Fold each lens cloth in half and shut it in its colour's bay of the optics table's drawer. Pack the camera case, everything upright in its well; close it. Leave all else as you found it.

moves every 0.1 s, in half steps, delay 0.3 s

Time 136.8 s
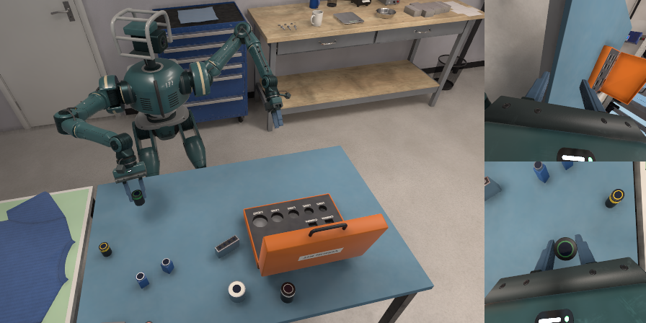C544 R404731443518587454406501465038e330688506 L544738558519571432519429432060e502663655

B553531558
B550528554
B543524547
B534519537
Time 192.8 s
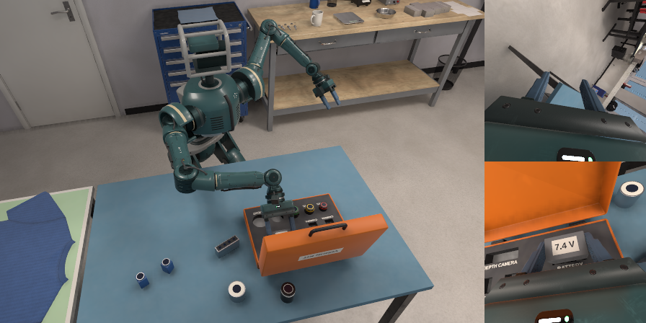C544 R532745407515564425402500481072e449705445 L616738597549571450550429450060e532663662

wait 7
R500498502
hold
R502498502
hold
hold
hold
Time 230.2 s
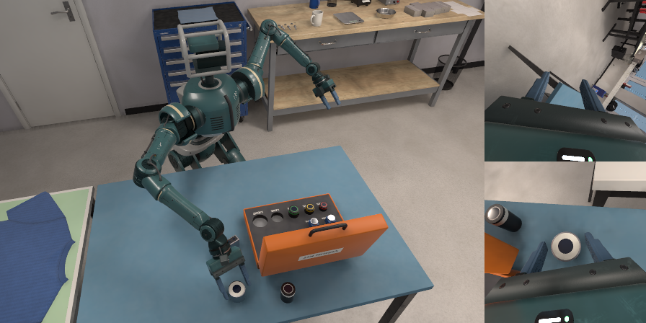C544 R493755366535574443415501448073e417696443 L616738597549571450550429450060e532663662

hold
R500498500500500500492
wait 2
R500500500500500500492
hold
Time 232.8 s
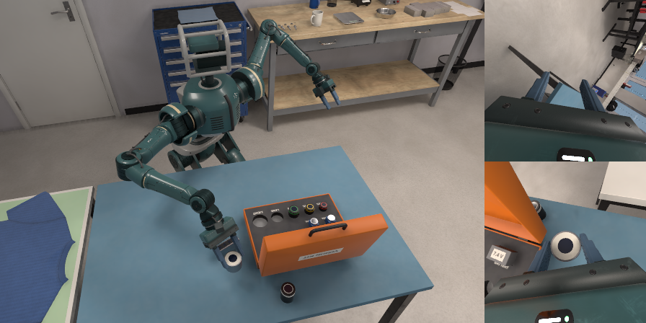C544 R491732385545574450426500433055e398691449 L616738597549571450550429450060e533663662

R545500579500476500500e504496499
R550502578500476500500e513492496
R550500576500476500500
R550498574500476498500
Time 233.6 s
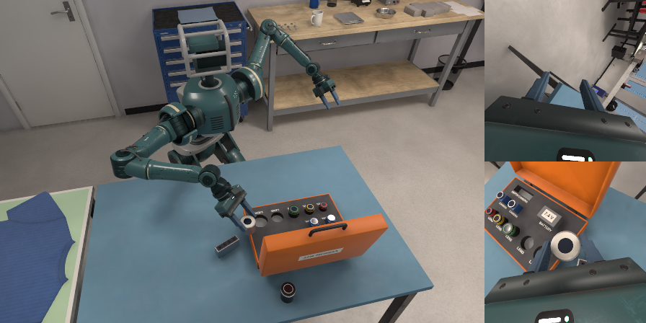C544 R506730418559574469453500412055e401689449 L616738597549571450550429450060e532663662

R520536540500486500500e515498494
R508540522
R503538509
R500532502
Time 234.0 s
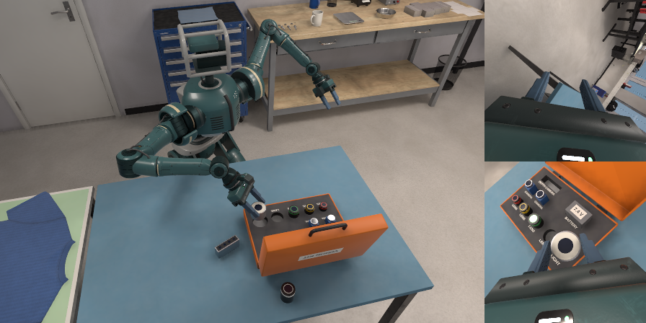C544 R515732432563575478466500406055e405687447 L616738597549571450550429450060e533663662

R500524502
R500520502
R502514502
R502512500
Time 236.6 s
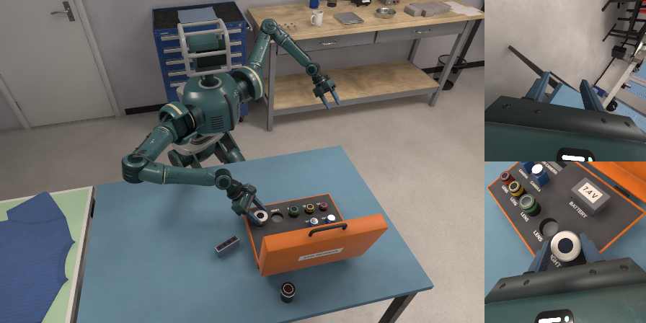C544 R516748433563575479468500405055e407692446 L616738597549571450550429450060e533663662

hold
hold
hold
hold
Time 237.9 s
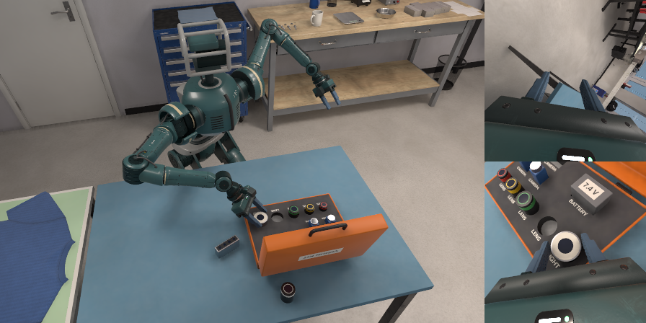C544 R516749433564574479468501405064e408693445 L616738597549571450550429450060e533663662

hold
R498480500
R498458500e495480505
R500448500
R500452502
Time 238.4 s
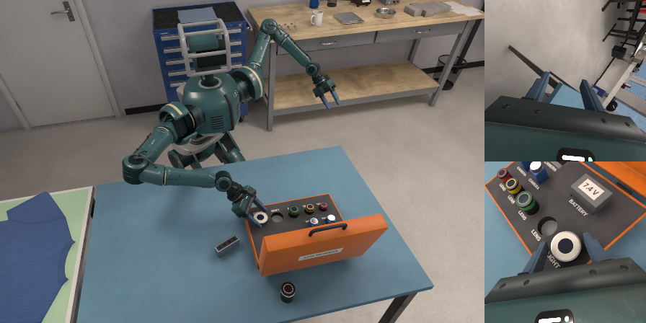C544 R516748433564574479468501405068e407693446 L616738597549571450550429450060e533663662

R498472502
R498490500
R500500500
hold
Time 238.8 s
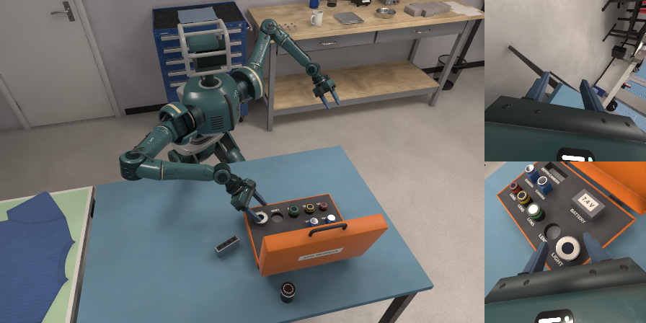C544 R516739433564574479468501405068e406689446 L616738597549571450550429450060e533663662

R500500500500498500503
R495498491500492500500
R487496482500486500496
R476494476500478498500
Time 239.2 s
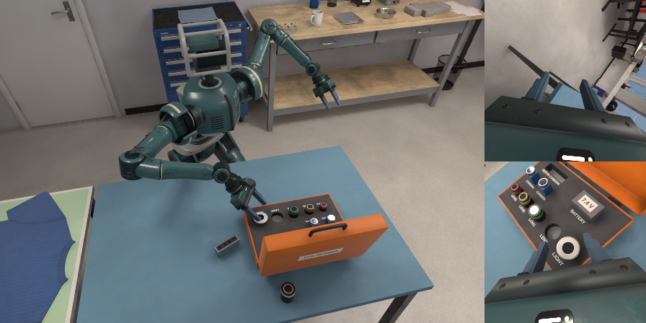C544 R516739434564574479469500405068e406689447 L616738597549571450550429450060e533663662

R466492472500472498492
R463492469500468498500
R464494472498468498500
R465496470499468496500
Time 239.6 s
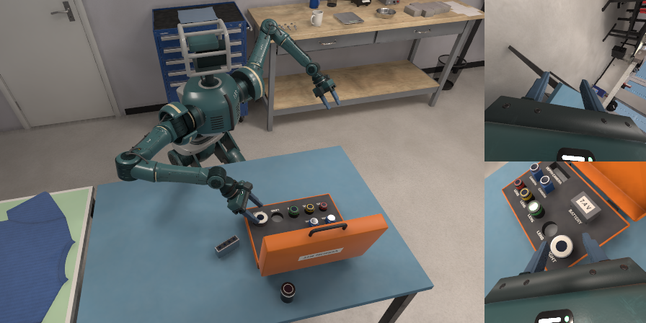C544 R511737429567574489483501401062e400692448 L616738597549571450550429450060e533663662

R463498469498468498496
R461504469500466498500
R462508473500466498497
R463508477500468498500
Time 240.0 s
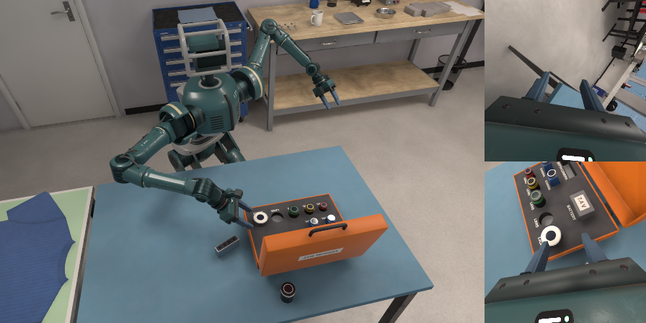C544 R503736422569572505507501400058e396696449 L616738597549571450550429450060e533663662

R463508479500468500500
R465514478500468500500
R467518478500468498495
R465516480500468498500
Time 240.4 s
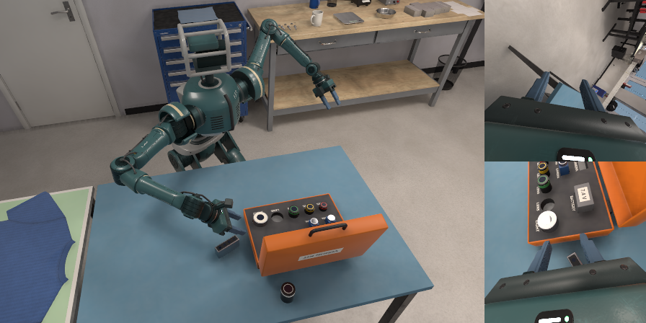C544 R495738417566572522530501405055e397698449 L616738597549571450550429450060e533663662

R465512480498470500500
R474510485498478500500e521496494
R485506493500486500500
R492500497
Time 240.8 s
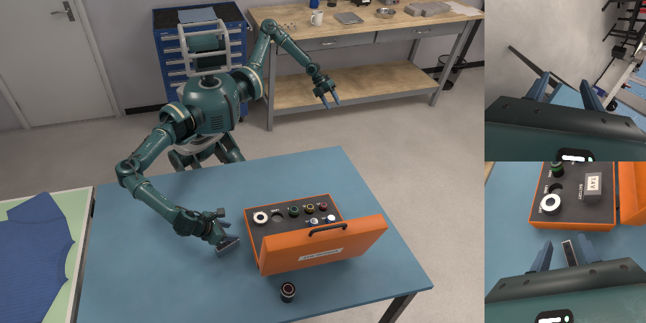C544 R488741413561571535549501413050e400699447 L616738597549571450550429450060e533663662

hold
hold
hold
hold
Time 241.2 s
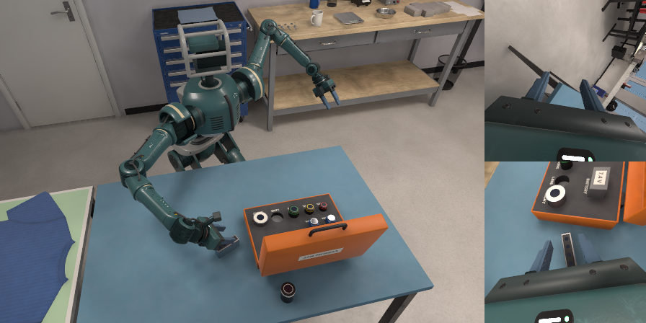C544 R485742412558571540557500418050e403699446 L616738597550571450550429450060e532663662

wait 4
R500508500500500500503
R498516500500500500497
R498526500
R496530499500500500493
R498534500
R498534500
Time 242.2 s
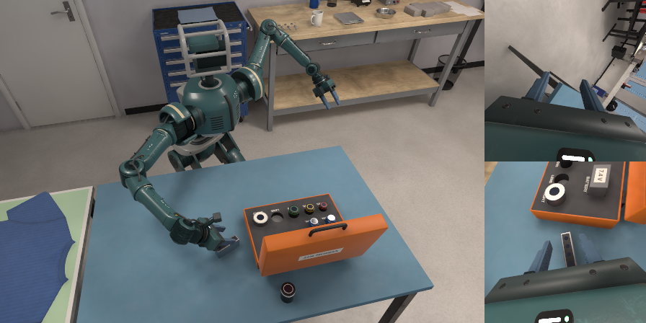C544 R485744412558571540557500418048e403700446 L616738597549571450550429450060e532663662

R500534500500498500500
R502532502
R502524502
R500514502500500500503
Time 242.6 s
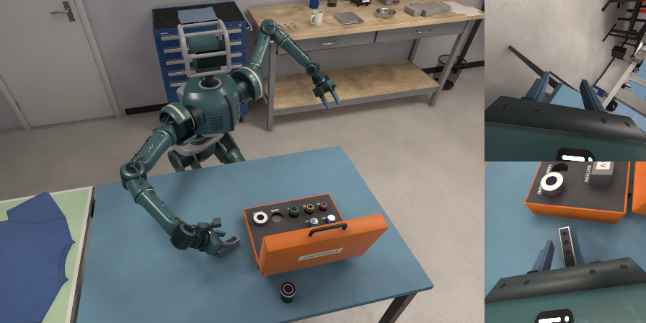C544 R484751412558571540557500418046e404702446 L616738597549571450550429450060e532663662

hold
R500502500500500500497
hold
hold
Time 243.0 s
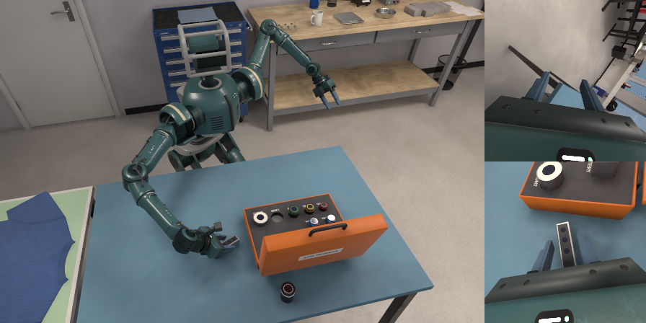C544 R485756412558571541557500418049e404704446 L616738597549571450550429450060e532663662

hold
hold
R500500500500500500492
hold
R500500500500500500492
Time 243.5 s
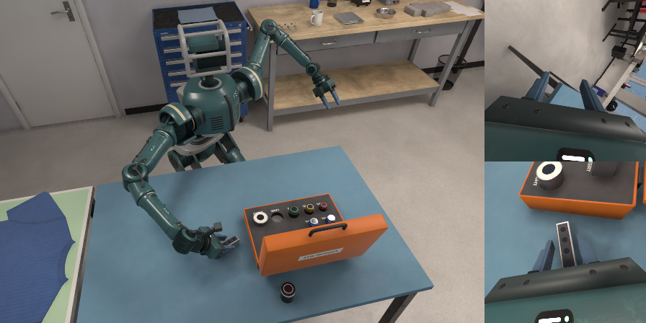C544 R485756412558571541557500418044e404704445 L616738597549571450550429450060e532663662

hold
R500500500500500500492
hold
hold
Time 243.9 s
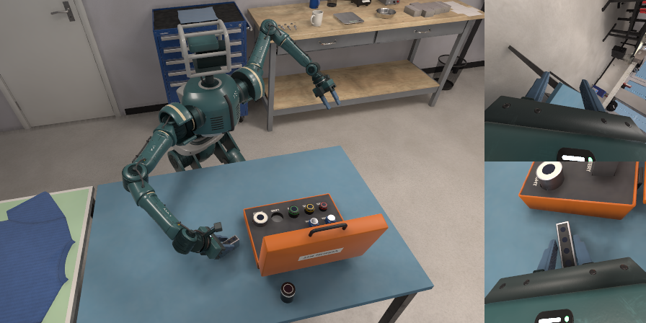C544 R485756412558571541557500418028e404704445 L616738597549571450550429450060e532663662

hold
R498500500500500500492
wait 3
R500486502
R498468502
R500448500
R504438499500502500500
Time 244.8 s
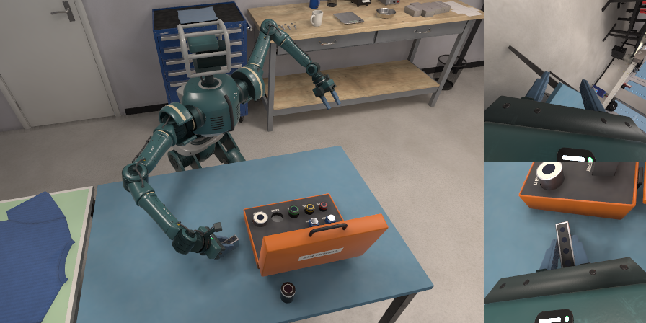C544 R485756412558571541557500418025e404703446 L616738597549571450550429450060e532663662

R513440496500506500500
R521448494500512500500
R532458491500520500500e502480500
R538464490500526498500
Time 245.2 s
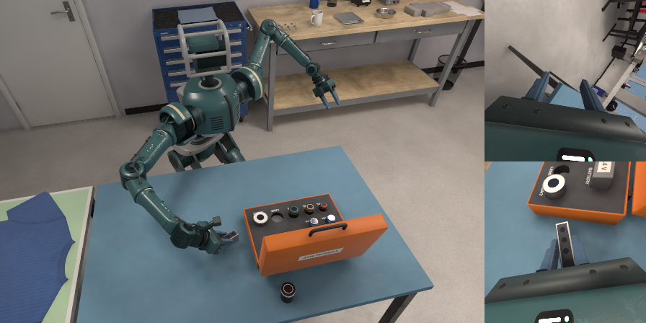C544 R485745412558571540556500417025e403700446 L616738597549571450550429450060e532663662

R538472490500528498500
R539474488500530500500
R539472488500530500500
R538472490500526500500
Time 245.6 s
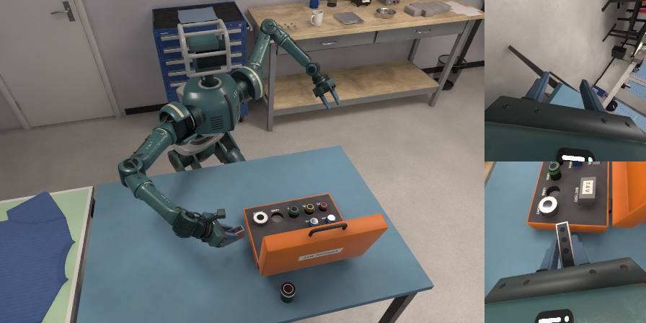C544 R492736410564571531543500410025e403697446 L616738597549571450550429450060e533663662

R528478493500520498500
R517488497500512498500
R507494497
R502498500500502500500
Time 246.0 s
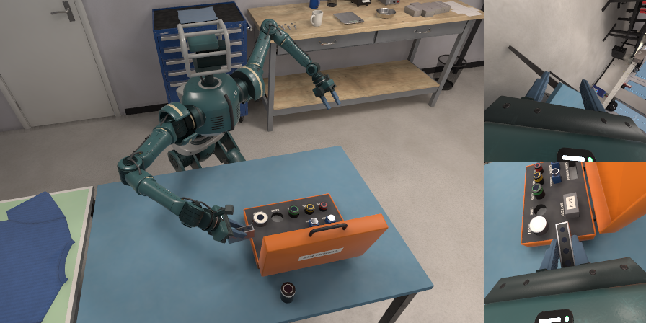C544 R500731408569571517524501403025e404695446 L616738597549571450550429450060e533663662

hold
R500500500
hold
B501502500
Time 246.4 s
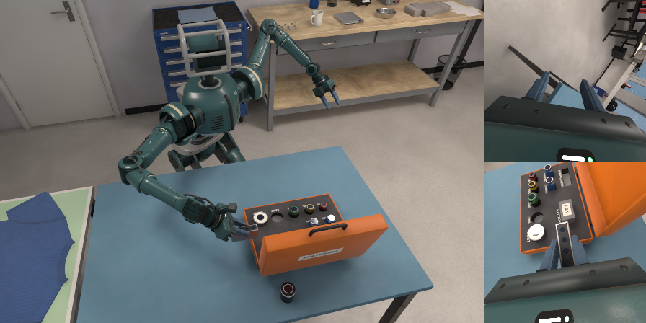C544 R501730408570570515520501402025e404695446 L616738597549571450550429450060e533663662

B502504500
B503505500
B503505500
hold
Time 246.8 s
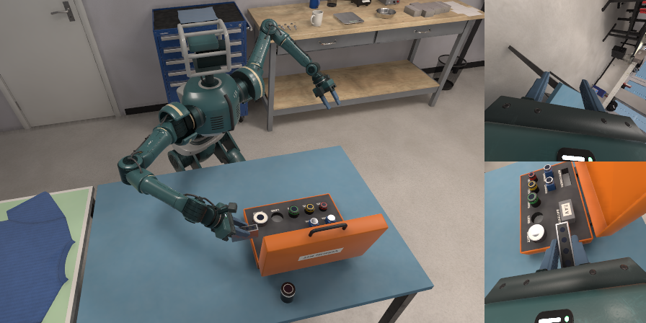C544 R502730408570570515520501402025e405695447 L616738597550571450550429450060e534663662

hold
hold
B500501500
hold
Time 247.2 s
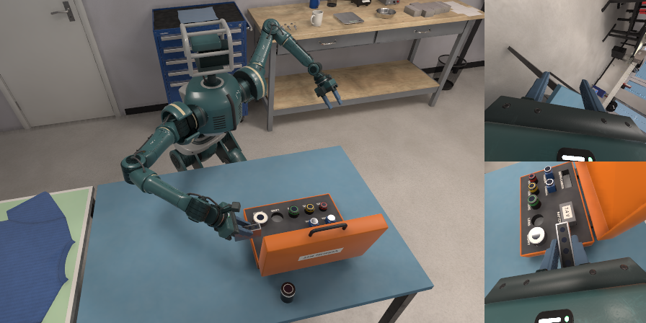C544 R504730408570570515520501402025e406695447 L618738598549571450550429450060e535663663

B501501500
B501502500
B501502500
B501502500
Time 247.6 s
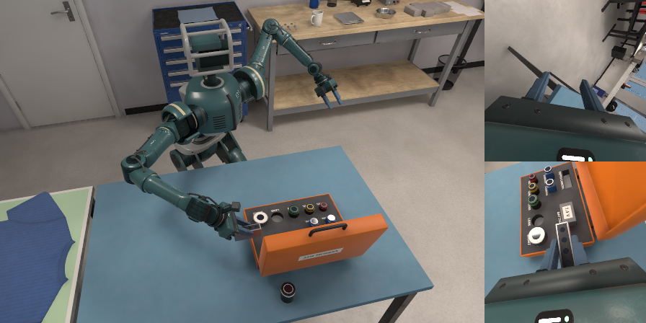C544 R504730408570570515520500402025e407695447 L618738598549571450550429450060e535663663

B502503500
B502503500
B502503500
B501503500
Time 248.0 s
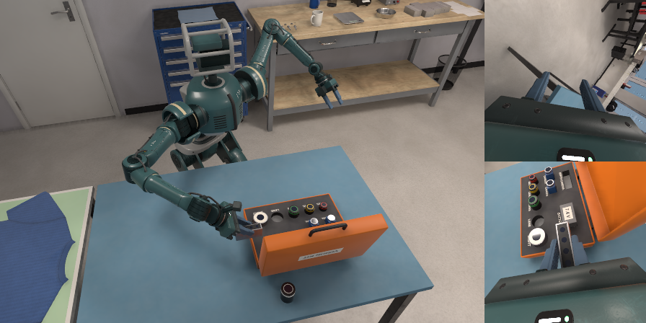C544 R505730409570570515520501402025e408695447 L619738598549571450550429450060e537663663

B502503500
B502504500
B502504500
B502504500
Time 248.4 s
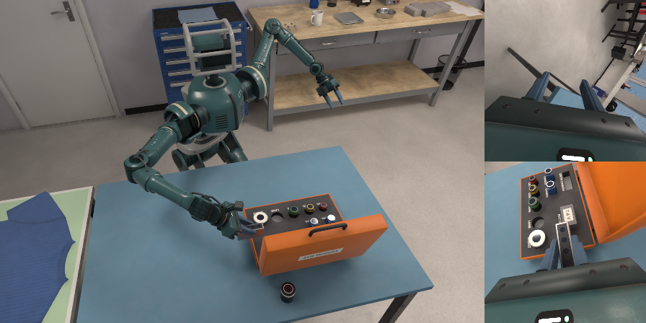C544 R506730409570570515520501402025e409695448 L621738599549571450550429450060e538663664

B502504500
B502504500
B503505500
B499497500
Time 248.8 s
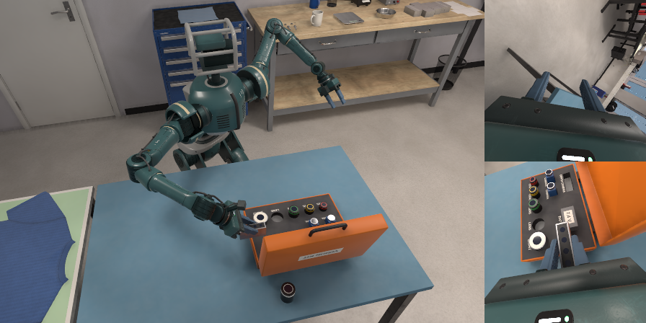C544 R508730410570570515520500402025e411695449 L623738599550571450550429450060e540663664

B496492500
B495491500
hold
hold
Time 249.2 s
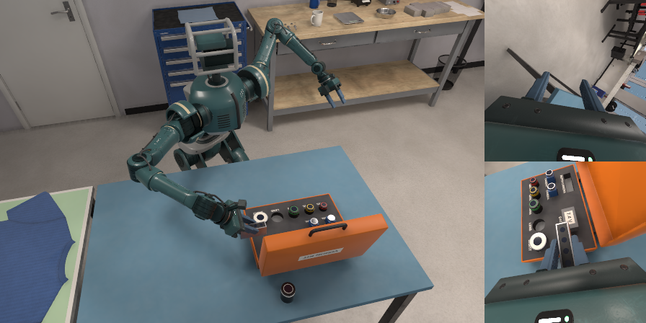C544 R508730410569570515520500402025e410695448 L623738599549571449550429450060e539663664

hold
hold
hold
hold
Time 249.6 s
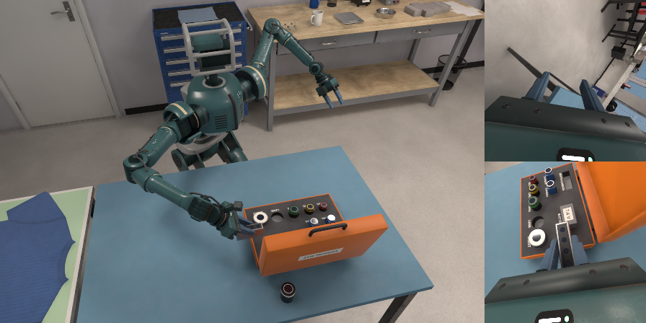C544 R506730409570570515520501402025e409695448 L621738599549571450550429450060e537663664

hold
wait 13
B495504500
B484511500
B474519501
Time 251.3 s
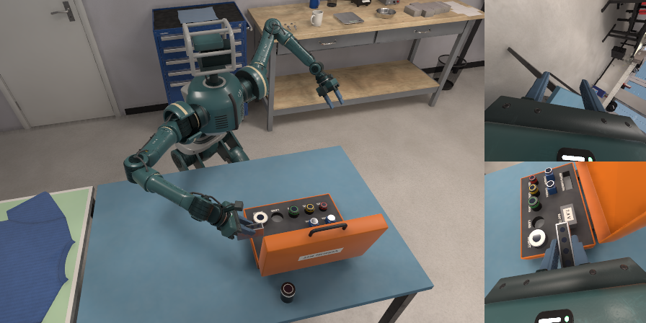C544 R506730409570570515520501402025e409695448 L620738599549571450550429450060e537663664

B469522501
B472520501
B482513500
B495505500
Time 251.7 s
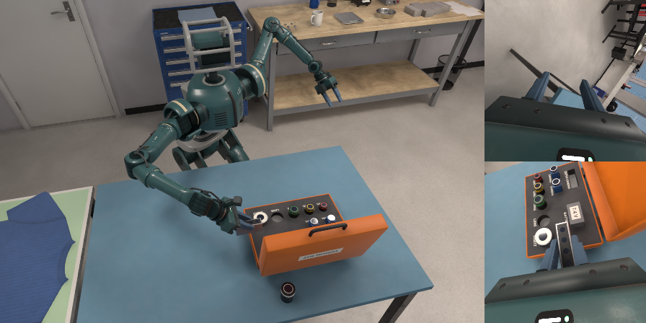C544 R504730419570570515520501402025e407695460 L619738609550571450550429450060e535663676

B504503500
B508508500
B511515500
B514520500
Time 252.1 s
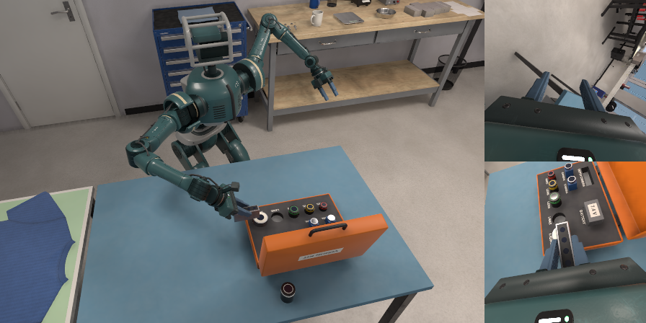C544 R503730427570570515520500402025e407695466 L618738617550571450550429450060e535663682

B516524499
B518528499
B520531499
B522534500
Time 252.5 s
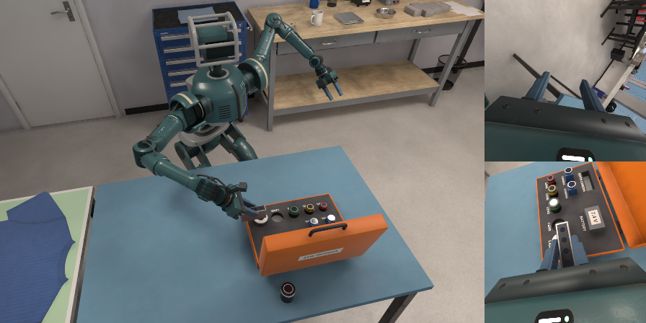C544 R511730428570570515520500402025e413695467 L625738618550571450550429450060e542663683

B523535500
B523535499
B522534499
B521532499
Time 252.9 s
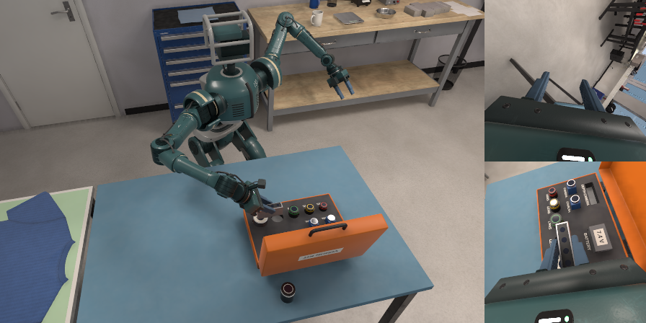C544 R526730431570570515520501402025e429695470 L641738621549571450550429450060e558663686

B520530499
B519527500
B516524500
B513519500
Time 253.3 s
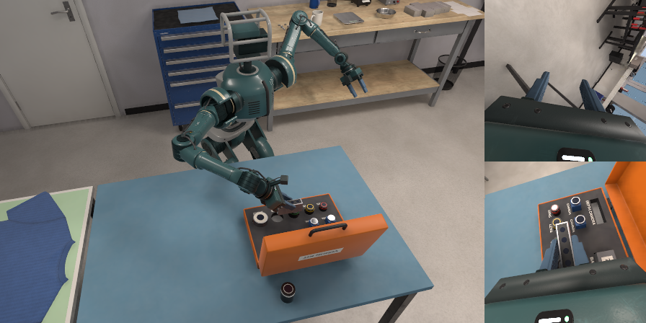C544 R546730435570570514520501402025e451695475 L661738625549571449550429450060e580663690

B509514499
B506509500
B503504500
B508505500
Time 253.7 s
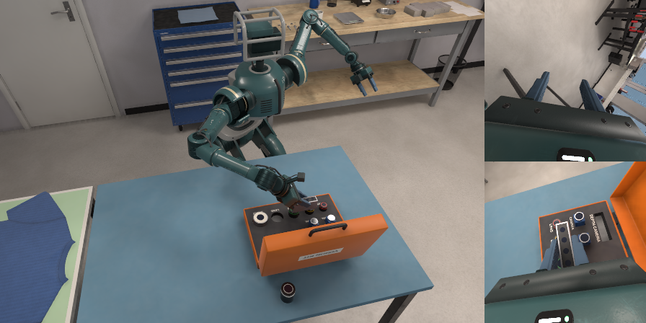C544 R558730438570570514520500402025e461695477 L673738627549571449550429450060e591663692

B520510500
B532517500
B536519500
B531517500
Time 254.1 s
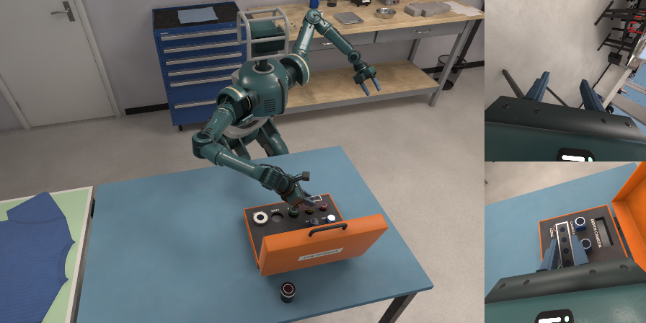C544 R561729437570570514519500402025e467695476 L677737627550571449550429450060e596663691

B518510500
hold
hold
hold
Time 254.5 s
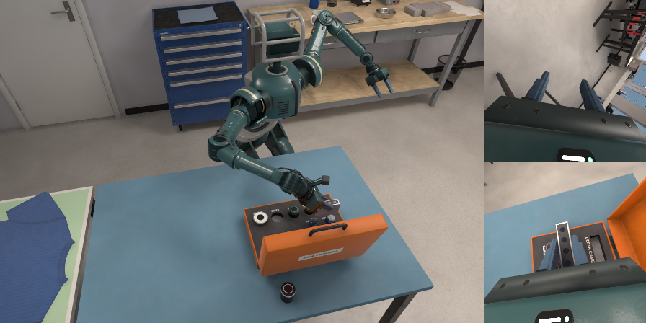C544 R577730433570570514520501402025e479695472 L692738622549571449550430450060e609663688

hold
hold
hold
hold
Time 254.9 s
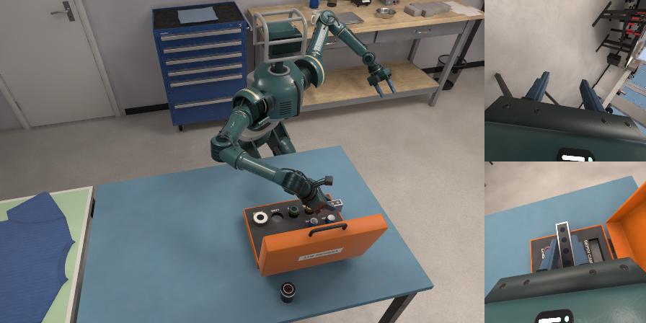C544 R578730433570570514520501402025e480695472 L693738622549571449550429450060e610663687

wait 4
R500500488
R498502473
R499504459
R497506449
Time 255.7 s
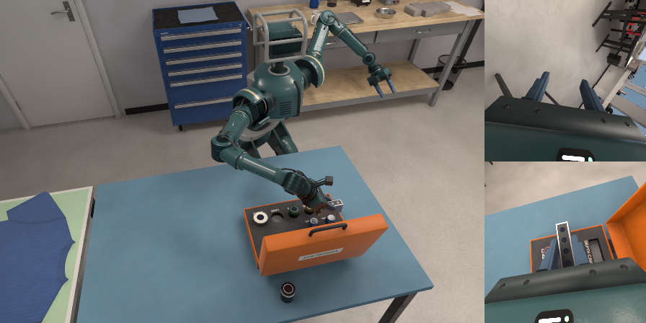C544 R578730432570570514520501402025e481695472 L693738622549571449550429450060e610663687

R497504445
R497506447
R497516457498500500500
R498528467
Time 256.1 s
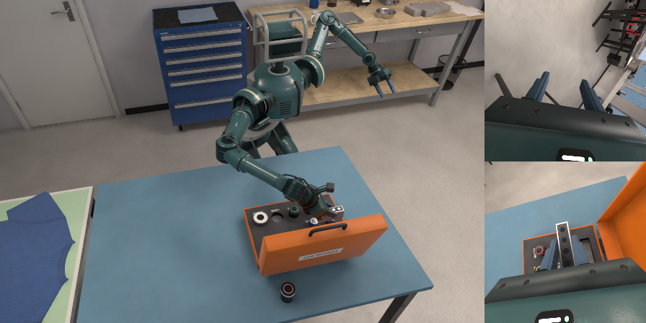C544 R577731425570570515520501402025e486695470 L693738622549571449550429450060e610663687

R499530480
R499528492
R500528498
R500526500
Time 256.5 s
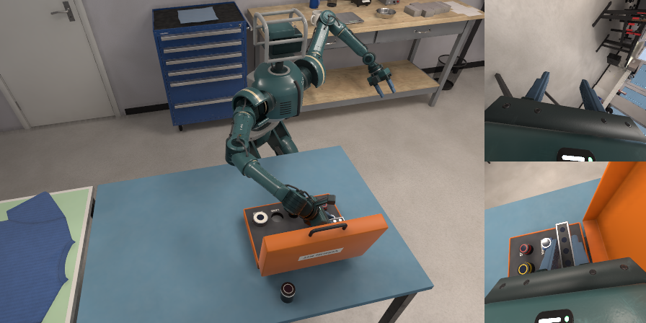C544 R577735415570570514520500402025e495698468 L693738622549571449550429450060e610663687

R500522500
R500516498
R500512498
R500508500
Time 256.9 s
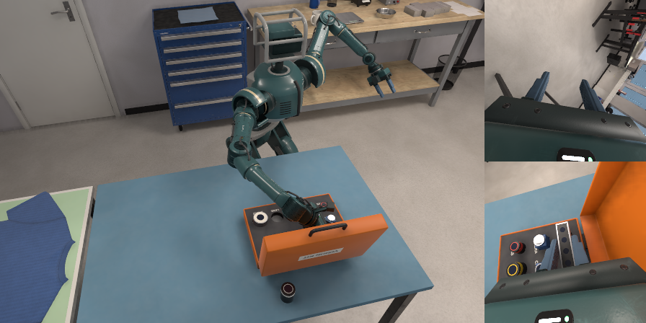C544 R577741414570570514520500402025e495700468 L693738622549571449550429450060e610663687

R500504500
hold
hold
hold
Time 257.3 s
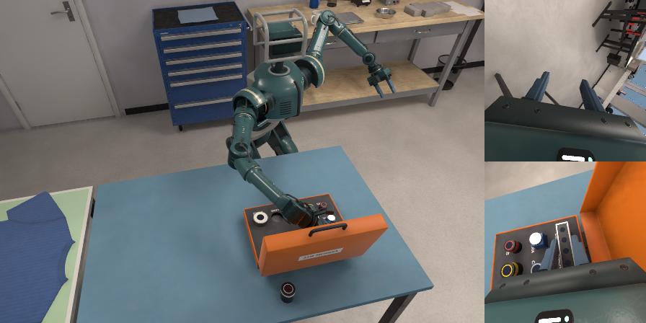C544 R577743414570570514520500402025e496701468 L693738622549571449550429450060e610663687

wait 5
R498500500
hold
R498504500
R500508500
R502512500
R502512500
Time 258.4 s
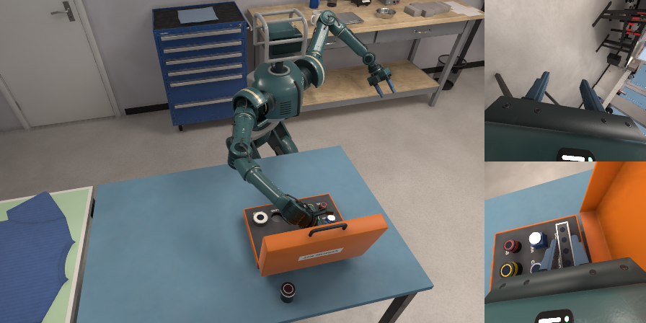C544 R577744414570570514520500402025e496701468 L693738622549571449550429450060e610663687

R500512500
R500510500
R500510500
R500510500
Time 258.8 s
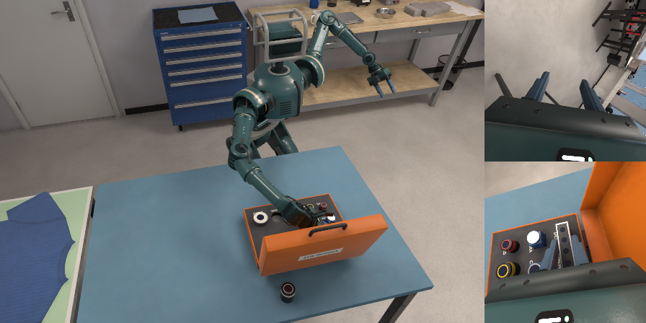C544 R577746414570570514520500402025e496702468 L693738622549571449550429450060e610663687

R500510500
R500510500
hold
R500502500
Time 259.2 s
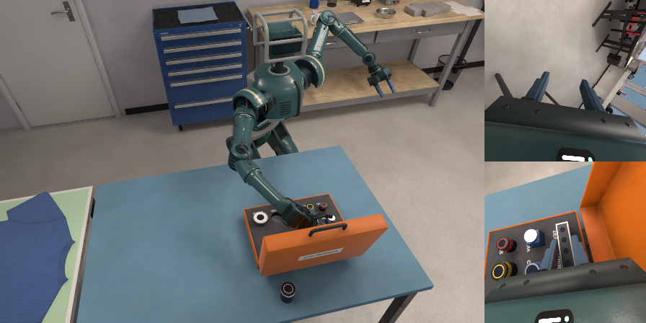C544 R577748414570570514520500402025e496703468 L693738622549571449550429450060e610663687

hold
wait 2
R500500500
hold
hold
